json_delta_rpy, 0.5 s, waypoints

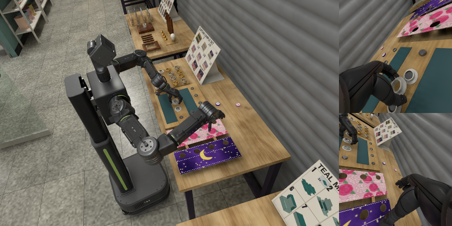R 469 -422 197, 0 0 -100, 82 57 0, 81, tips 13 -10 103, 18 89 104, 3 89 105, -11 90 102, -24 88 86. L 432 -3 34, 2 -1 -100, -84 55 -2, 42, tips 13 -10 105, 20 -64 106, 5 -64 106, -8 -33 55, -18 -33 50. Base. Camera 46 -1091 1065, 21 69 -70, 91 -40 -13

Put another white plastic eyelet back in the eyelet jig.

{"right": {"position": {"x": -0.1, "y": -0.1, "z": 0.0}, "rotation": {"roll": -0.3, "pitch": 0.1, "yaw": -0.5}}, "left": {"position": {"x": -16.3, "y": -112.1, "z": 0.2}, "rotation": {"roll": -0.4, "pitch": -0.4, "yaw": -3.9}, "grip": 0.48, "thumb": {"thumb_x": 0.1, "thumb_y": -2.6, "thumb_z": -0.1}, "index": {"index_x": -0.1, "index_y": 0.8, "index_z": 0.0}, "middle": {"middle_x": 0.0, "middle_y": 1.5, "middle_z": -0.2}, "ring": {"ring_x": -0.1, "ring_y": 0.0, "ring_z": 0.0}, "little": {"little_x": 0.2, "little_y": 0.0, "little_z": 0.1}}}
